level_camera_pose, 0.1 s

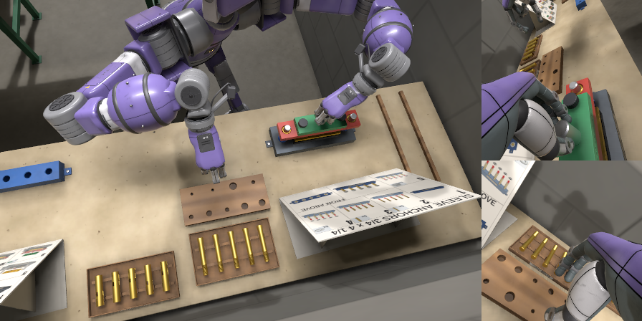R -36 715 224, 0 100 0, 24 0 -97, 46, tips 15 17 124, 24 77 125, 6 78 125, -10 41 66. L 284 763 392, 0 100 0, 84 0 54, 18, tips 14 -30 124, 24 -62 126, 6 -63 125, -10 -43 56. Base. Camera 920, 4 95 31, 100 -4 0
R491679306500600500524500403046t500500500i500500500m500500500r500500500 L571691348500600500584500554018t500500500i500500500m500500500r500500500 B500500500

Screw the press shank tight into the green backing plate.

Rr500500499 Lt500501500i500499500m500499500
